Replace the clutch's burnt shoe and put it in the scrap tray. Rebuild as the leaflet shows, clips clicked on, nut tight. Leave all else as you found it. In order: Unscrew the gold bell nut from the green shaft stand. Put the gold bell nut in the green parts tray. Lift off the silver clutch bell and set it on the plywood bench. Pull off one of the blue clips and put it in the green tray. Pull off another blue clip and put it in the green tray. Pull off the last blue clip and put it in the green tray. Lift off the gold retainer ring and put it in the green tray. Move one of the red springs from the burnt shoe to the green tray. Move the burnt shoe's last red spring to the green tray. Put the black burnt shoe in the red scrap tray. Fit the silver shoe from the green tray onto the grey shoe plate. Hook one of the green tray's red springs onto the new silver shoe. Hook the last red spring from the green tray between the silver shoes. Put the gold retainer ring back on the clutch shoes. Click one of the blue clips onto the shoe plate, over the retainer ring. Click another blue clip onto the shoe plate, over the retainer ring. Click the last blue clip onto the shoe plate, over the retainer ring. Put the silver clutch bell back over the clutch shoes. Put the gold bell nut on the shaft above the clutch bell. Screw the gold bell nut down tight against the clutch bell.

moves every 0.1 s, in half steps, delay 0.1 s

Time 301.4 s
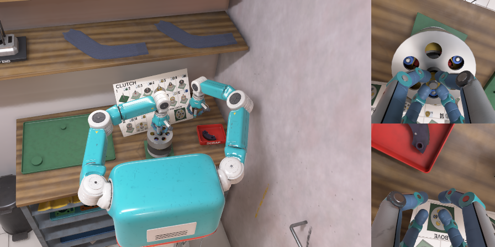C549 R547859578500600500401500513024t500481623i519500623m500519623r481500623e587778523 L500843532500600500469500405012t500513623i513500623m500488623r487500623e436797498

L501496498500568500500
L501496498500526500500
hold
hold
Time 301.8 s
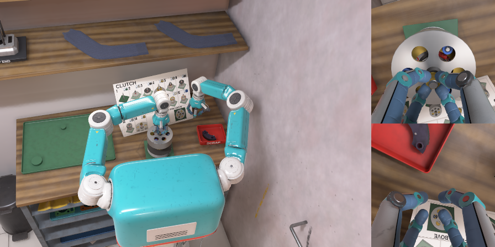C549 R547859578500600500401500513024t500481623i519500623m500519623r481500623e587778523 L500843532500600500434500425012t500513623i513500623m500488623r487500623e437797498

L501496498500496500500t500487493i482501490m500518490r518501490
L501496498500492500500t500496498i493500497m500506497r506500497
L501496498502484501500t500501500i501500500m500499500r499500500
L501496498502472501500t500502500i502500500m500498500r498500500
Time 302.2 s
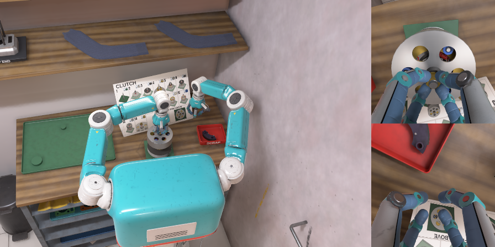C549 R547859578500600500401500513024t500481623i519500623m500519623r481500623e587778523 L500843532500600500437500422013t500514623i514500623m500487623r486500623e437797498

L499498497500450500500t500503500i503500500m500497500r497500500
L499498497500428500500t500504499i504500499m500496499r496500499
L499498497500406500500t500505500i505500500m500494500r496500500
L501498498500392500500
